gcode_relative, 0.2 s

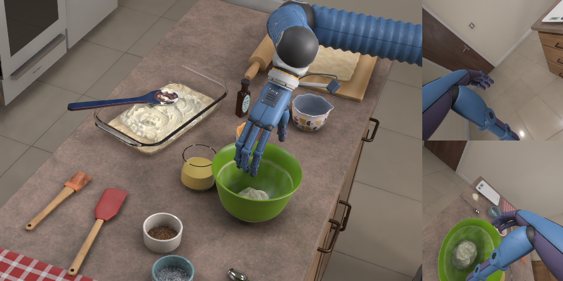R 630 -665 173, 0 0 -100, 98 -19 0, 116, tips 15 -26 139, 23 109 142, 6 109 142, -11 110 137. L 752 -41 266, 0 0 -100, -100 0 0, 116, tips 15 27 139, 23 -111 142, 6 -111 142, -11 -111 137. Camera 1766 -403 1128, -74 -25 -63, -38 92 8

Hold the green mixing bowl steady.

T1 G91 G1 X0.1 Y-9.5 Z-28.7 A0.0 B0.0 C0.0 S103.4
T1 M100 (thumb) 0.1 6.9 1.1
T1 M100 (index) -0.1 -7.0 0.0
T1 M100 (middle) 0.0 -6.8 0.0
T1 M100 (ring) 0.0 -6.8 0.0
T2 G91 G1 X0.0 Y0.3 Z0.0
